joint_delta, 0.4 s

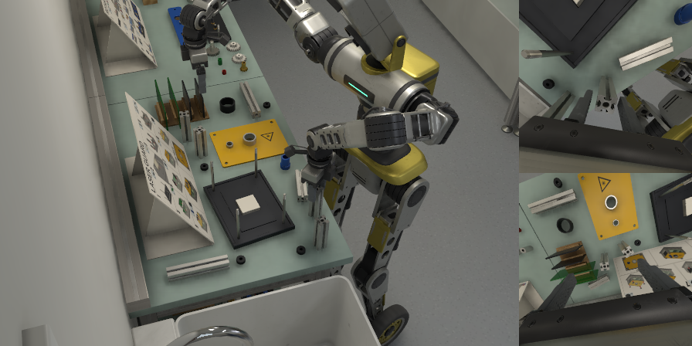R joints -4 118 6 106 -63 83 -140, 360 -420 257, 0 0 -100, 40 92 0, 110. L joints 122 11 -128 127 -78 48 29, 286 49 101, -1 0 -100, -94 -33 1, 46. Torso joints 479. Base. Camera 1186 955 1475, -42 -55 -72, -79 61 0

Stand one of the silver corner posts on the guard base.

L478483478494460479526500 B500500500
